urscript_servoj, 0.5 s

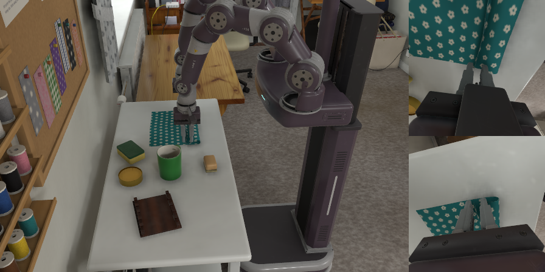R joints 5 38 30 97 0 15 -94, 418 -219 29, -1 0 -100, -100 1 1, 18. L joints -24 38 34 88 0 20 -67, 417 31 30, 1 0 -100, -100 0 -1, 18. Torso joints 730. Base. Camera 435 1219 833, -6 -83 -56, -100 7 -1
servoj([0.0828, 0.6588, 0.5297, 1.6975, -0.0007, 0.2629, -1.6448]) # right
rq_move(207) # right
servoj([-0.4147, 0.6622, 0.5901, 1.5322, 0.0052, 0.3472, -1.1617]) # left
rq_move(207) # left
set_torso([0.730])
set_base([0.000, 0.000, 0.0000])

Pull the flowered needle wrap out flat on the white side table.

servoj([0.0669, 0.7691, 0.4021, 1.4908, -0.0146, 0.4868, -1.6168]) # right
rq_move(174) # right
servoj([-0.3550, 0.7777, 0.4600, 1.3375, 0.0047, 0.5571, -1.2204]) # left
rq_move(174) # left
set_base([0.000, 0.000, -0.0001])
